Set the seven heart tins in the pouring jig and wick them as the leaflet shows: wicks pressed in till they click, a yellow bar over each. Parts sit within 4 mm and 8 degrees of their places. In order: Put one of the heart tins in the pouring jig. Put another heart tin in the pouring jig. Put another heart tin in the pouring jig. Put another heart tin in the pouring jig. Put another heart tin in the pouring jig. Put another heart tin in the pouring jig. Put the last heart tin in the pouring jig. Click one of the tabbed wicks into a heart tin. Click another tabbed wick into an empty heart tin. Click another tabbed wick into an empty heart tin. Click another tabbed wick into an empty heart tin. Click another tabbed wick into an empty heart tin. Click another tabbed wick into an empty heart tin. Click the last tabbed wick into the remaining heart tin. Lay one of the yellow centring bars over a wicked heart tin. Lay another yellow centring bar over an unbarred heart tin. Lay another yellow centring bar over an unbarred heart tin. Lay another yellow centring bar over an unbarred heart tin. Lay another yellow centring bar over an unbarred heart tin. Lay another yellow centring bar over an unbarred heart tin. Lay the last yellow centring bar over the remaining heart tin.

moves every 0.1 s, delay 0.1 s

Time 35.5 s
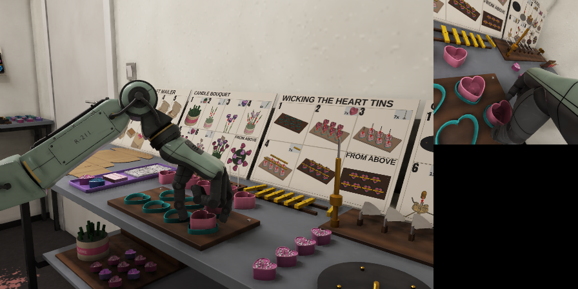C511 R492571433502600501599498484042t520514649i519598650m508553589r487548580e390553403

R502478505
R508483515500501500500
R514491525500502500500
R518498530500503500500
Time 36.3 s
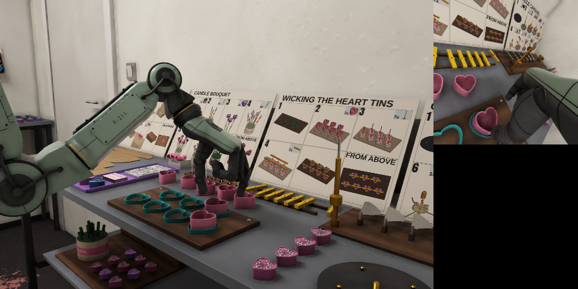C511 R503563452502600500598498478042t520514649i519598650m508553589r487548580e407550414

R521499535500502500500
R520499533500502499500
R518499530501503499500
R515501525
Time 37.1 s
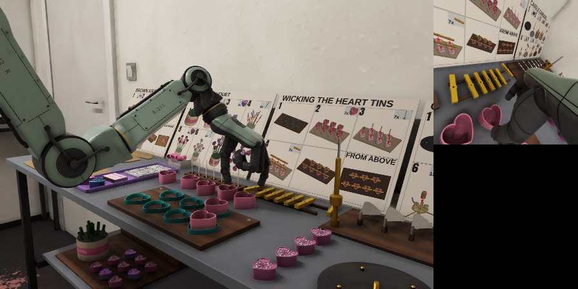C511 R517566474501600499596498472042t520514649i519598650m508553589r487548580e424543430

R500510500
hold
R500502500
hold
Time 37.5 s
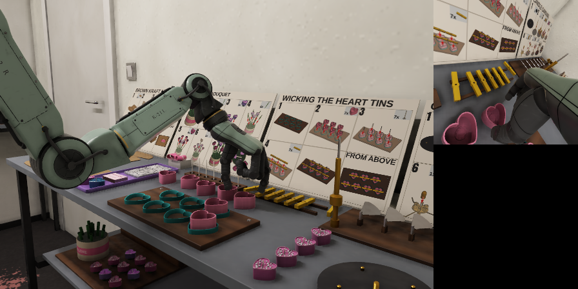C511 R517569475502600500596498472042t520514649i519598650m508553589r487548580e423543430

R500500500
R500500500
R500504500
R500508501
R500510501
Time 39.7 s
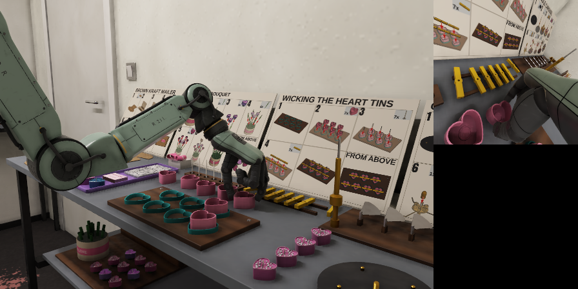C511 R517575475502600500596498472030t520521649i520589650m508553587r487548578e422544429

Rt500511498i501489498m500500496r500500497
Rm500500496r500500497
Rm500500496r500500497
R500499500m500500496r500501497
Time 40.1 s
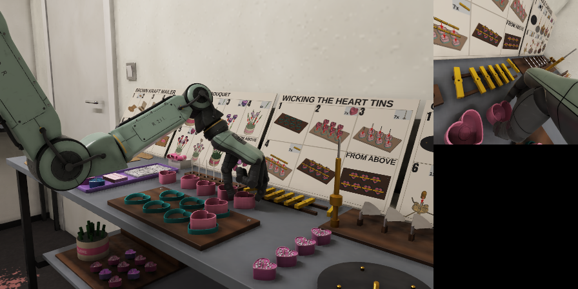C511 R517575475502600500596498472029t519522648i519588650m508553582r487548574e422544429

R501494500m500500496r500501497
R501488499
R500481499m500501497r500501497
R498476499
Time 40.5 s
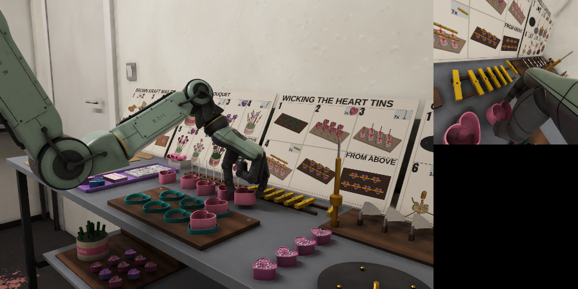C511 R517572475502600500596498472029t519522648i519588650m508553578r487549570e422543429

R491476494500499500500
R482481487500498500500r499502499
R474489481500497500500
R469496478500497501500
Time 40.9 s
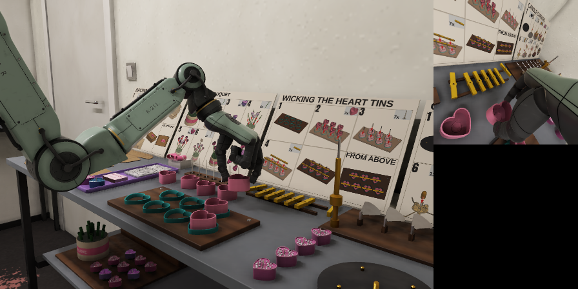C511 R512562471503600500597497474030t519522648i519588650m508554576r486551568e421544428

R467500477499497501500
R468502477499496501500
R468502477500496501500
R468501477500497501500
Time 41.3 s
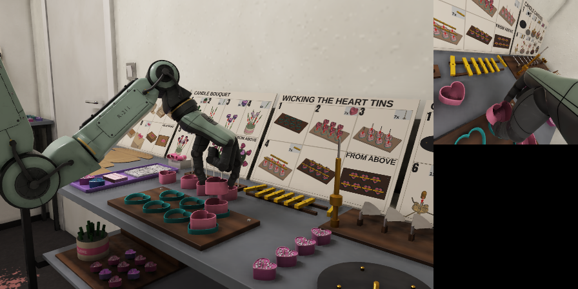C511 R498562461502600500598498479030t519522648i519588650m508554576r486552568e410549419

R468500478499497501500
R469500479499497501500
R473501482499497500500
R478503485500497500500
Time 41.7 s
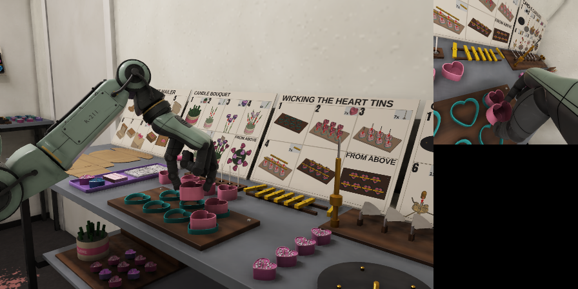C511 R484562452502600500599498484030t519522648i519588650m508554576r486552568e398552409

R485508490500498501500
R491513495
R496514498
R499511500
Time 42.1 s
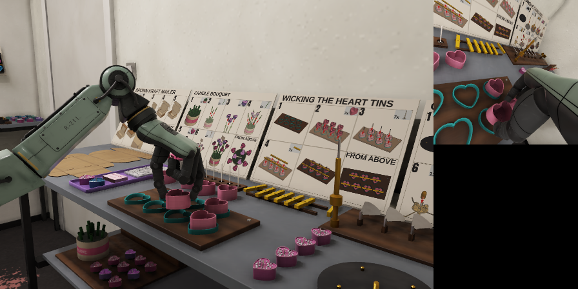C511 R478566448502600500599498486030t519522648i519588650m508554576r486552568e389553403

hold
R500501500
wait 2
R500501500
R500502501
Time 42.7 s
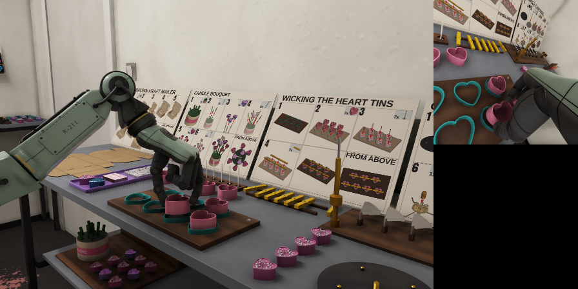C511 R478568448502600500599498486030t519522648i519588650m508554576r486552568e388553402

R500503501
R500504501
R499505501
R499504501
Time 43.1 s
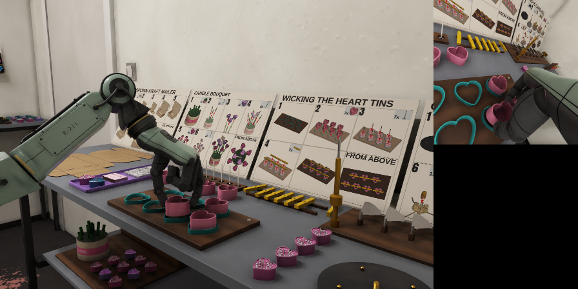C511 R478569448502600500599498486030t519522648i519588650m508554576r486552568e387553401

R499504500
R500505500
R500504500
R500503500
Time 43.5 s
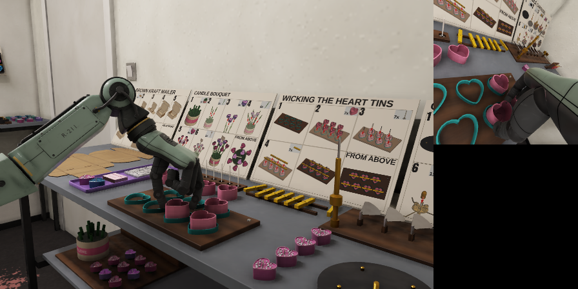C511 R478571449502600500599498486030t519522648i519588650m508554576r486552568e387553401

R500502500
R500502500
hold
R500501500
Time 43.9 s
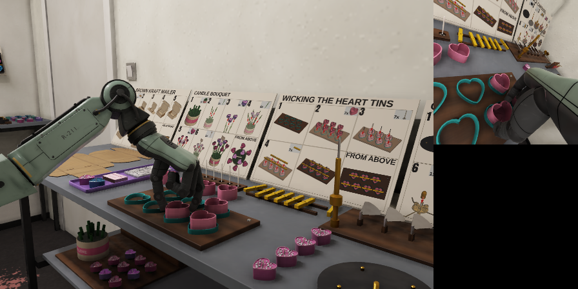C511 R478572449502600500599498486030t519522648i519588650m508554576r486552568e386553400

hold
R500502500
R500503500
R500500500
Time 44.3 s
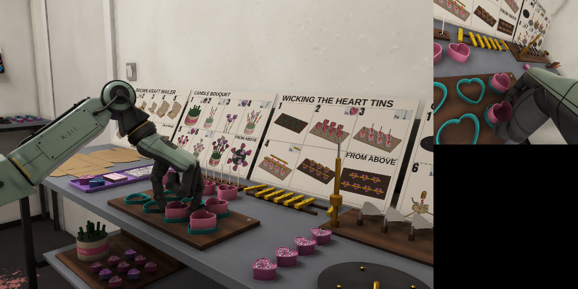C511 R478573449502600500599498486030t519522648i519588650m508554576r486552568e386553400

hold
hold
hold
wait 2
Rt500510499
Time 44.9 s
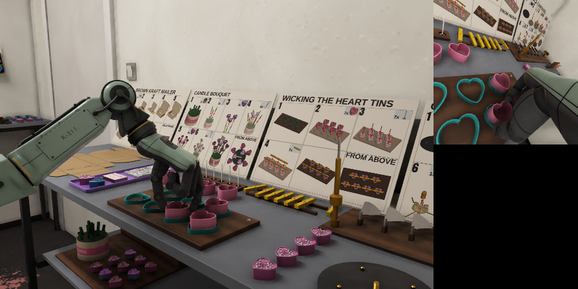C511 R478572449502600500599498486031t519521649i519589650m508554576r486552568e386553400

Rt500505500i501495500
Rt500499500i500501500
hold
Ri500501500
Rt500499500
Rt500499500i500501500
Rt500494500i500506500m500500501r500499501
Rt500494500i500508500m500499506r500498505
Rm500498509r500499506
Ri500503500m500498509r501499506
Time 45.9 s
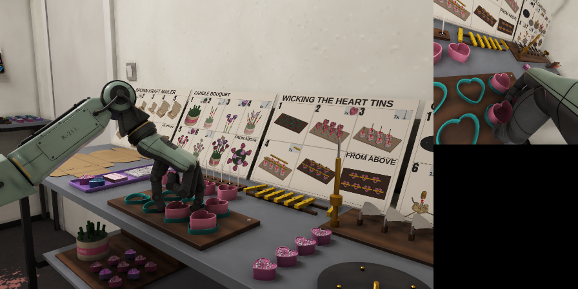C511 R478573449502600500599498486039t519516648i519595650m508553578r486551569e386553400

Rm500500507r501499506
Rm500501505r501498505
Rr500499504
hold
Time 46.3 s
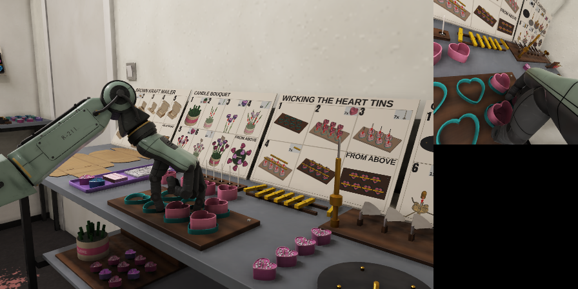C511 R478573449502600500599498486042t519514648i519598650m508552588r487549577e386553400

hold
R500494500
R501487500
R502481502
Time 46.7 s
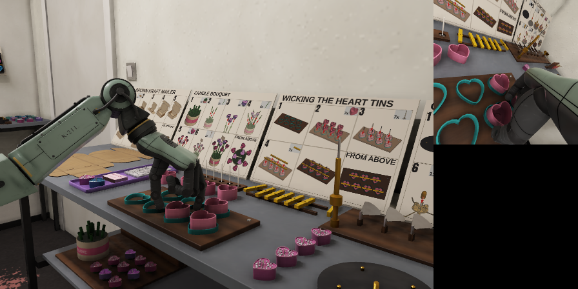C511 R478571449502600500599498486042t519514648i519598650m508553589r487549579e387553401

R504479506500499500500
R512484517500496500500
R519492527500494500500
R521497531500493500500
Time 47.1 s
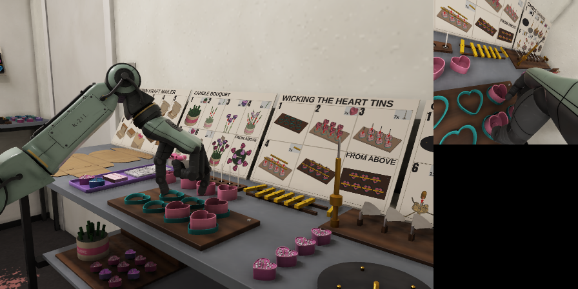C511 R482563454502600500599498490042t519514648i519598650m508553589r487549579e393553406

R521499532500493500500
R522499533500493500500
R522499533501492500500
R522500533501492500500
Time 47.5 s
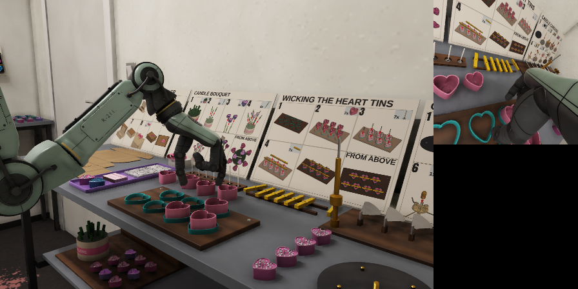C511 R492563468502600500600498501042t519514648i519598650m508553589r487549579e404551415

R521500532501493499500
R520500531501493499500
R520500530501493500500
R518501526501494500500
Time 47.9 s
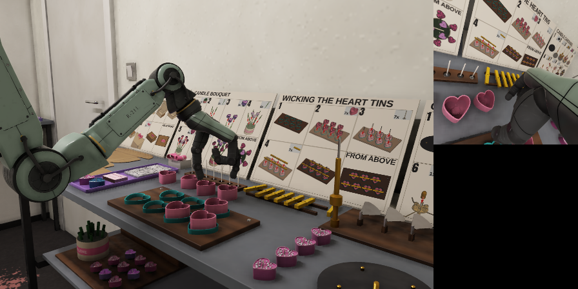C511 R501563482501600500599499512042t519514648i519598650m508553589r487549579e413548424

R514504522501495499500
R509509515501497499500
R504513508
R501513503
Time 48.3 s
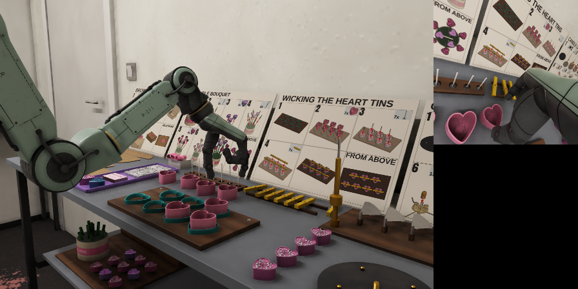C511 R507566491501600501598499518042t519514648i519598650m508553589r487549579e419545429

R500510500
R500505500
hold
hold
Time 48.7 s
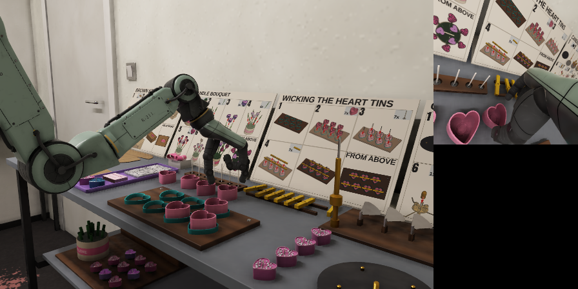C511 R507569491502600501598498518042t519514648i519598650m508553589r487549579e418545428

hold
R500504500
R500509500
R500512500
R500512499
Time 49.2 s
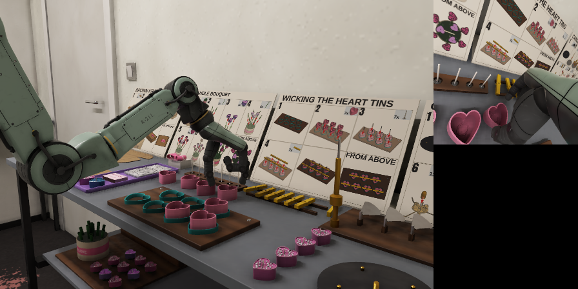C511 R507571491502600501598498518042t519514648i519598650m508553589r487549579e417545428

R500509499
R500506500
R501503500
hold
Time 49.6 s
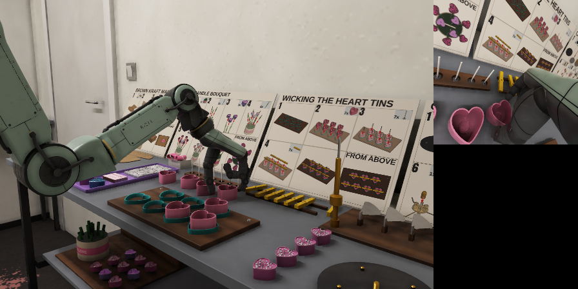C511 R507575491502600501598498518042t519514648i519598650m508553589r487549579e416546427

R500500500
Rt500502500i500498500
Rt500506500i500495500
hold
Rt500505500i500495500
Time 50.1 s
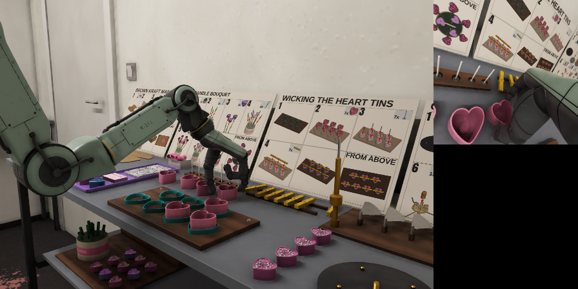C511 R507576491502600501598498518038t519517648i519595650m508553589r487549579e416546427

Rt500504500i500495500
Ri500495500
Rt500503500i500495500
Rt501500500i500498500
Rt501505499i501495499m500500499r500500499
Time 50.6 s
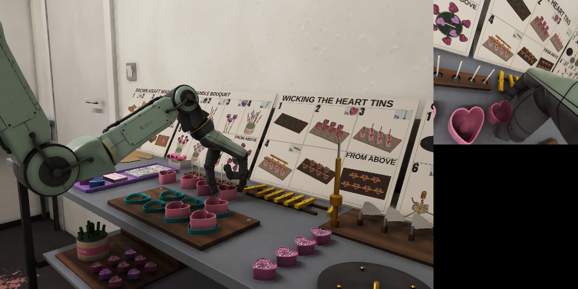C511 R507576491502600501598498518032t519520648i519590650m508553589r487549579e416546427

Rt501509499i501492499m500500496r500500496
Rt500510499i501491499
Rt500511499i501490499m500500496r500500496
Ri501489498m500500496r500500497
